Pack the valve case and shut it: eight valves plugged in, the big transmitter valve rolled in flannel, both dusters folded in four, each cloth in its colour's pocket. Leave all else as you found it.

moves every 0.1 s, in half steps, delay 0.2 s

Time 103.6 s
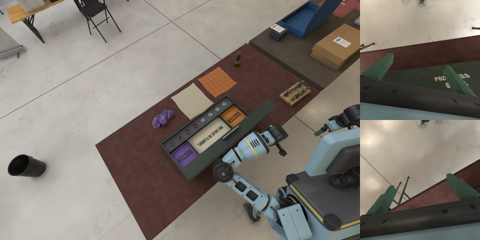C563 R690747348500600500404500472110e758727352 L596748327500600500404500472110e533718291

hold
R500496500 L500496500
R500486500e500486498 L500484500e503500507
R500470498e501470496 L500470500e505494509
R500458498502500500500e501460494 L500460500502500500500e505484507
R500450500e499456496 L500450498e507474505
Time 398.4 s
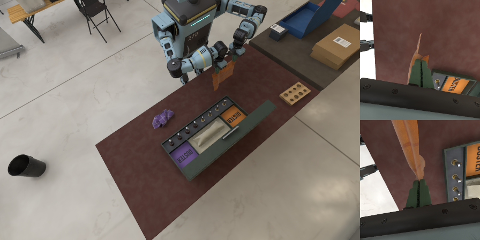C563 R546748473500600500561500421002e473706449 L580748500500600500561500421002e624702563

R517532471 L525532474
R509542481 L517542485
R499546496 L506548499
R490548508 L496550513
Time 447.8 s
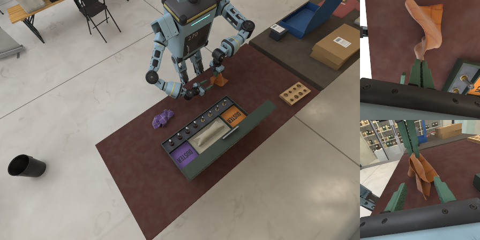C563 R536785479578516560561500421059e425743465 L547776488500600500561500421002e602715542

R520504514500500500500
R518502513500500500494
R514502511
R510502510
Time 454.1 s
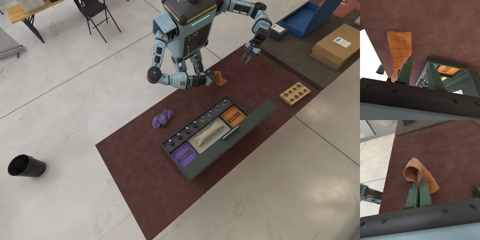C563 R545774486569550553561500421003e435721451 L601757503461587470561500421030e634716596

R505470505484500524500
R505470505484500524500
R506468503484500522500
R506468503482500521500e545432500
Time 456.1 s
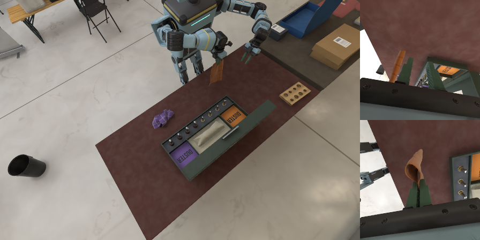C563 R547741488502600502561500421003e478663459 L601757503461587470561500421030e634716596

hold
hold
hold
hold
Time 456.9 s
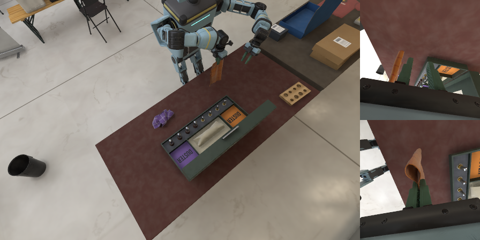C563 R547741488500600500561500421003e479662460 L601757503461587470561500421030e634716596

hold
hold
hold
hold
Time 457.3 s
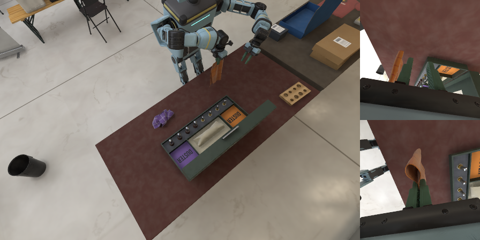C563 R547741488500600500561500421003e479662460 L601757503461587470561500421030e634716596

hold
hold
hold
hold
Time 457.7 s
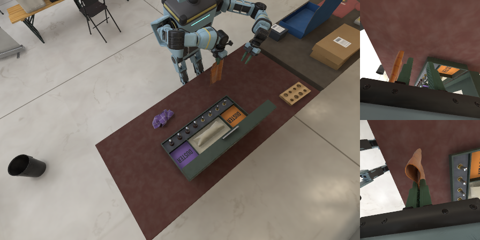C563 R547741488500600500561500421003e479662460 L601757503461587470561500421030e634716596

hold
hold
hold
hold
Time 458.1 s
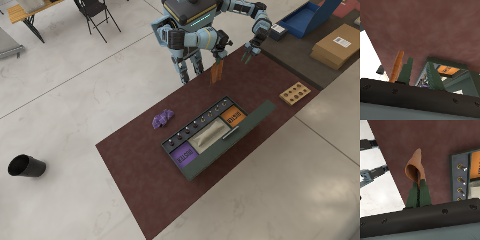C563 R547741488500600500561500421003e479662460 L601757503461587470561500421030e634716596

B502502500
B508507500
B519514500
B529521500
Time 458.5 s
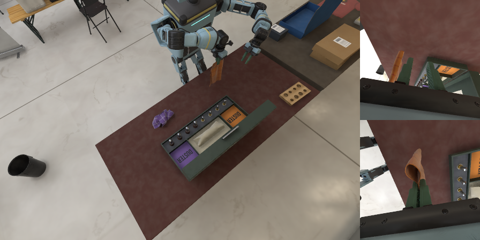C563 R548740488500600500561500421003e480662460 L602757503461587470561500421030e634716596

B537527500
B542530500
B543531500
B540529500
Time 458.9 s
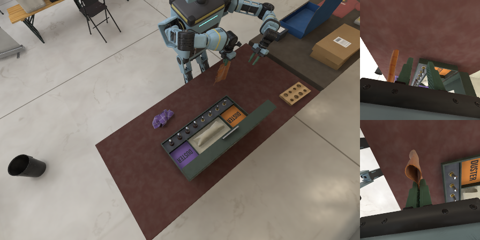C563 R564741483500600500561500421003e493662456 L618757498461587470561500421030e647716592

B534525500
B525518501
B515511501
hold
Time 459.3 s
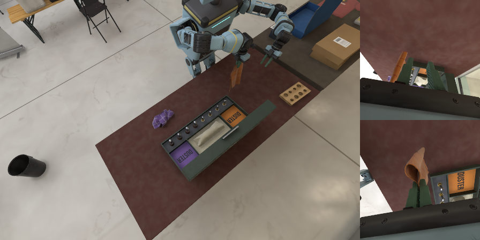C563 R584741477500600500561500421003e514662450 L638757492460587470561500421030e668716586

hold
hold
hold
hold
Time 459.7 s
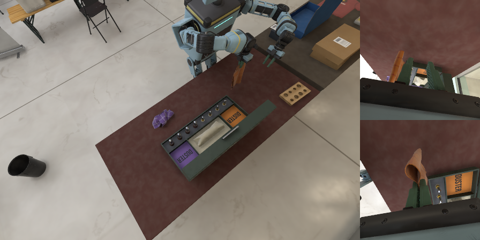C563 R586740477500600500561500421003e519662449 L640757492461587470561500421030e673716585

hold
hold
hold
hold
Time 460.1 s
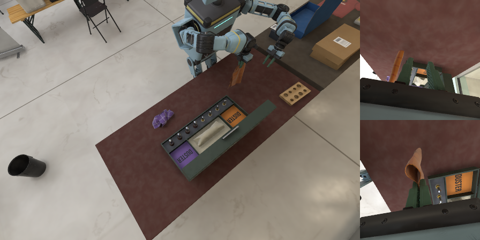C563 R586741476500600500561500421003e518662449 L640757492461587470561500421030e672716585

hold
hold
R501496494500494500500
R502490488500488500500
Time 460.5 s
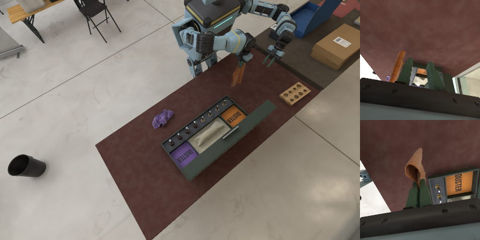C563 R586741476500600500561500421003e518662449 L640757492461587470561500421030e673716585

R504484478500480500500
R505480472500474500500
R503478470500472500500
R503478470500472500500
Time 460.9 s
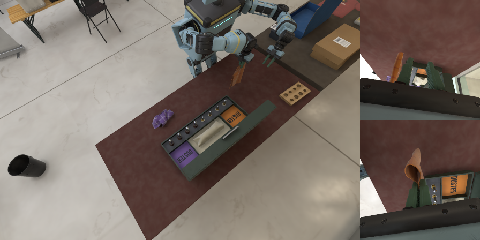C563 R587738473500600500570500428003e517662448 L640757492461587470561500421030e673716585

R503480470500472500500
R506480468500472500500
R504484466500474500500
R504486466500474500500
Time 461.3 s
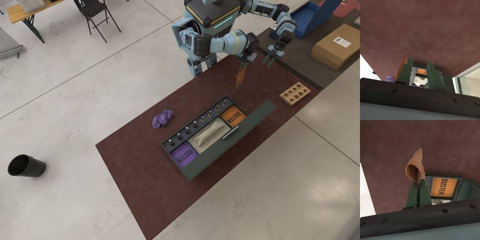C563 R588733467500600500583500445003e515664446 L640757492461587470561500421030e673716585

R504490466500472500500
R504492466500472500500
R502496464500472500500
R502496464498472500500e496504497
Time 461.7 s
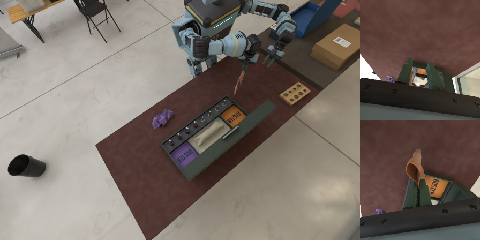C563 R589731459500600500593500463003e513666445 L640757492461587470561500421030e673716585

R505498462498472500500e498504498
R505498462500472500500e501510496
R503500460500472500500e501514494
R503496458498472500500e501510496
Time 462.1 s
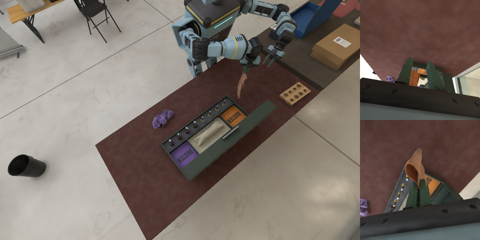C563 R589730450500600500599500486003e513668444 L640757492461587470561500421030e673716585

R503500458500474500500e503512496
R503498458500472500500
R502498456500472500500
R502502456500472500500
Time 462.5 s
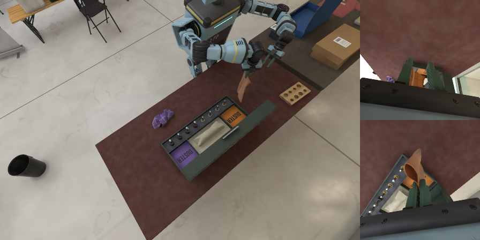C563 R590729442500600500600500503003e513670443 L640757492461587470561500421030e672716585

R502498456498472500500
R501498458498472500500
R499498459500472500500
R499500459500472500500
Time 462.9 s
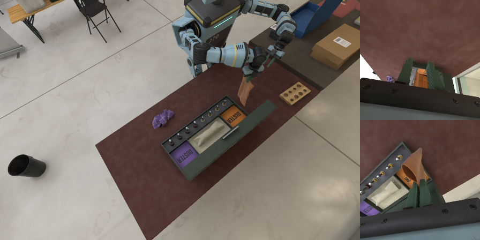C563 R591729432500600500597500525003e514673442 L640757492461587470561500421030e672716585

R497502459500474500500
R495504461498476500500
R491506460498478500500
R488510461500480500500
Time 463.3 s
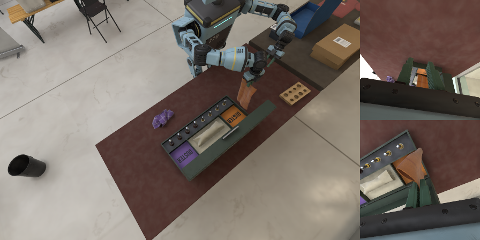C563 R590730424500600500590500543003e515675442 L640757492461587470561500421030e672716585

R488518463500480500500
R489524468500480502500
R492528478500486500500
R495532491500492500500
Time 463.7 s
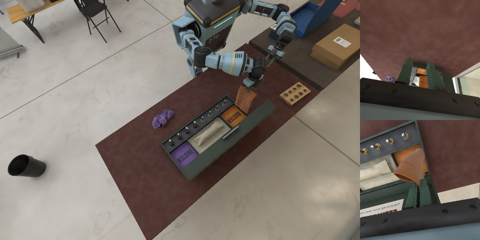C563 R588732415500600500582500557003e515678441 L640757492461587470561500421030e672716585

R498532498
R498532498
R498526498
R500518500
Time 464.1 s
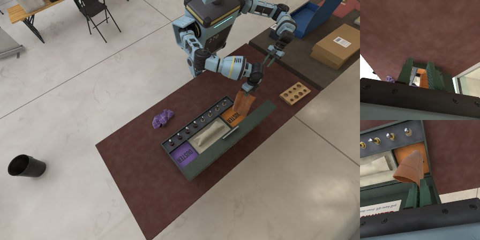C563 R587739413500600500579500561003e515682440 L640757492461587470561500421030e672716585

hold
hold
R500500500
hold
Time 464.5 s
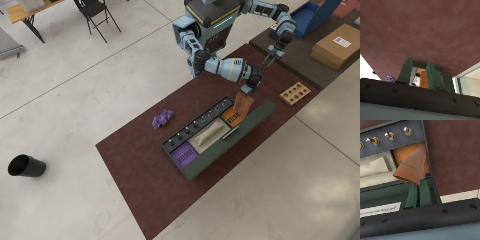C563 R587742413500600500579500561003e514684440 L640757492461587470561500421030e672716585

hold
hold
hold
hold
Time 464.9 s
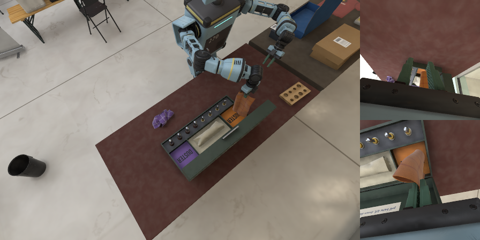C563 R587743413500600500579500561003e514684440 L640757492461587470561500421030e672716585

hold
hold
hold
hold
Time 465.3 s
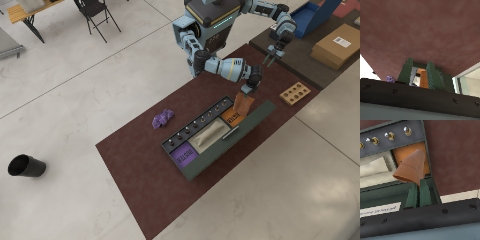C563 R587742413500600500579500561003e514684440 L640757492461587470561500421030e672716585

hold
hold
hold
hold
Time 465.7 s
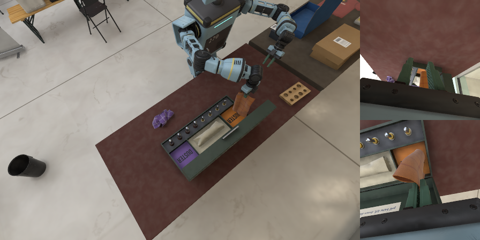C563 R587742413500600500579500561003e514684440 L640757492461587470561500421030e672716585

hold
hold
hold
hold
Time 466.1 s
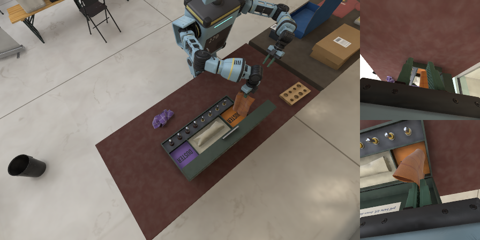C563 R587742413500600500579500561003e514684440 L640757492461587470561500421030e672716585

R500506500
R500514500
R500524500
R500528500e500506498
R498528498
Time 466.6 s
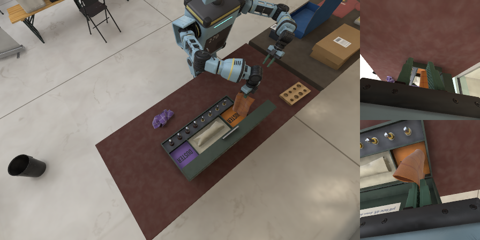C563 R587744413500600500579500561003e514685439 L640757492461587470561500421030e672716585

R495526495
R487522492
R482520487
R478516484
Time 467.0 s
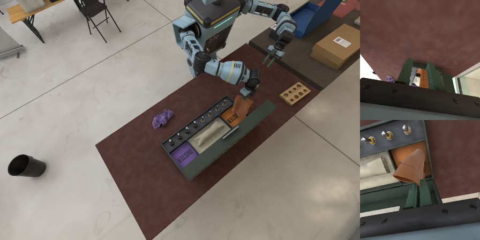C563 R586750413500600500579500561003e514687439 L640757492461587470561500421030e673716585

R478514484
R478514484
R480518484
R482520487
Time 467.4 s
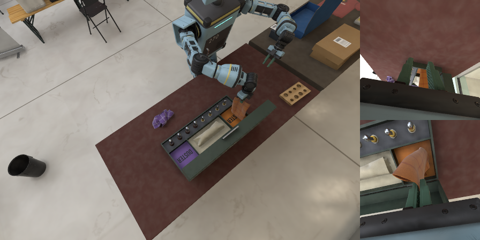C563 R582754410500600500579500561003e511689438 L640757492461587470561500421030e673716585

R484522487
R484524489
R484524487
R486524487
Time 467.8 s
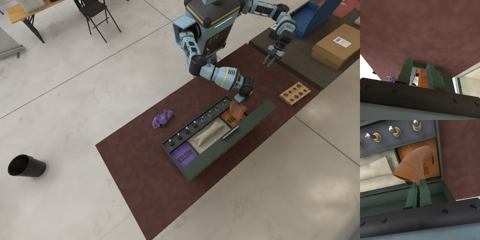C563 R578758406500600500579500561003e508691437 L640757492461587470561500421030e673716585

R488524490
R487526492
R487526492
R489526492
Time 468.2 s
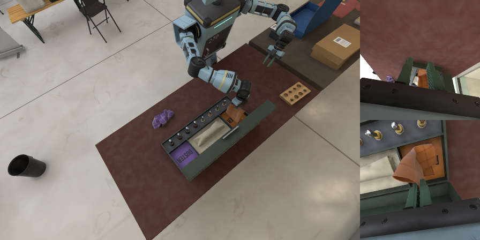C563 R575763404500600500579500561003e507694436 L640757492461587470561500421030e673716585

R489528492
R489528492
R491528492
R491528492
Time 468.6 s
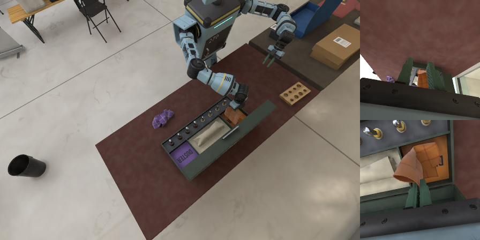C563 R573769402500600500579500561003e505697436 L640757492461587470561500421030e673716585

R493528495
R493528495
R493530495
R495528495
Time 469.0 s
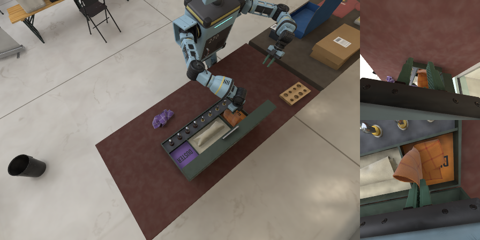C563 R571775401500600500579500561003e505700436 L640757492461587470561500421030e673716585

R494528497
R496524497
R496516497
R498508500
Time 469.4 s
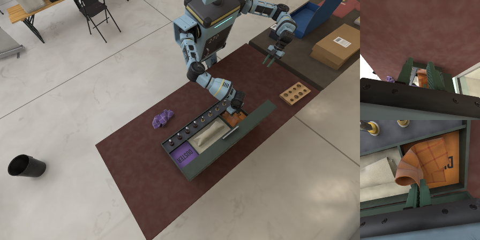C563 R569782400500600500579500561003e505703436 L640757492461587470561500421030e673716585

hold
hold
hold
hold
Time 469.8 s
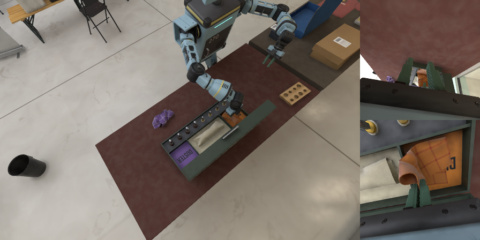C563 R569784400500600500579500561003e505704436 L640757492461587470561500421030e673716585

hold
R502500500 B500499500
R506500503e506492501 B500498500
R507500505 B500496500
R509500508 B500494500
R510500510 B500492500
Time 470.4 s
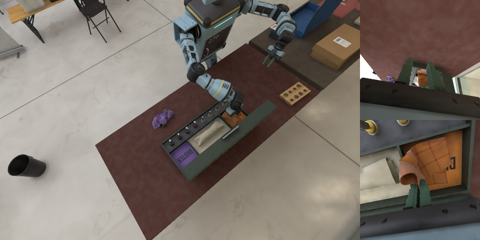C563 R569784400500600500579500561003e506703436 L640757492461587470561500421030e672716584

R514500511 B500491500
R518500513 B500489500
R520500516 B501488500
R519500518 B501487500
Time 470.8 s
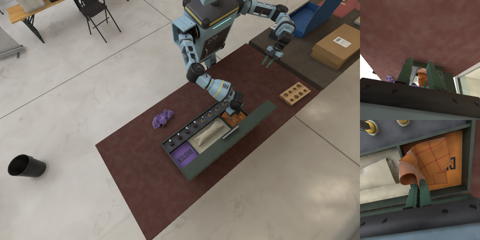C563 R569784400500600500579500561003e505703434 L637757490461587470561500421030e670716583

R521500518 B500486500
R523500518 B500485500
R523500520 B501485500
R525500521 B501484500
